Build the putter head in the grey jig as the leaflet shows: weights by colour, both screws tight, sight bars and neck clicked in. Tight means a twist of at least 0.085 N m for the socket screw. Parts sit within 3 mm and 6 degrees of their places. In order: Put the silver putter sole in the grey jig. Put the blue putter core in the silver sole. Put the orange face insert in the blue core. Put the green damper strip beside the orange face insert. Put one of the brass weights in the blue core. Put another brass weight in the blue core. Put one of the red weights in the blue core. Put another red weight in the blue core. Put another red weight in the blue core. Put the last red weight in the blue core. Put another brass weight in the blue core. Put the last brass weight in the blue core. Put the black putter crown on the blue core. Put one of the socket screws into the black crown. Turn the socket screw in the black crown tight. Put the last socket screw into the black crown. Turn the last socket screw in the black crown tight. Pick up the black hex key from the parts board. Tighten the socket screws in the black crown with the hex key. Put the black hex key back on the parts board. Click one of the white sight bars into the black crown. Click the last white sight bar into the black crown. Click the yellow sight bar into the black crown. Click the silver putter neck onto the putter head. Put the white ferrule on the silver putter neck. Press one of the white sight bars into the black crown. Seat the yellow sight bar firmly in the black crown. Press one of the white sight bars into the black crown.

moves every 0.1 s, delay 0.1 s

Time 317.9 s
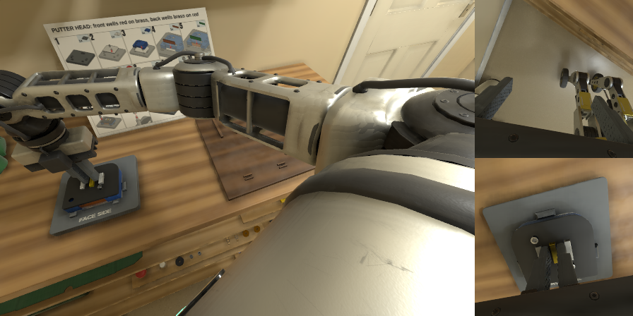C552 R412598307499600500594501535011e484545317 L390556215500600500577500564110e395525148 E456551

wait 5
R500498500
R500495500
R500495500
hold
hold
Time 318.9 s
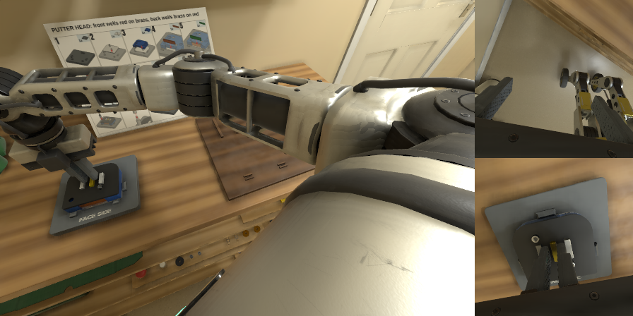C552 R412596307499600500594501535011e484544317 L390556215500600500577500564110e395525148 E456551

R500500501500500500489
hold
hold
hold
R500500499
R500501497
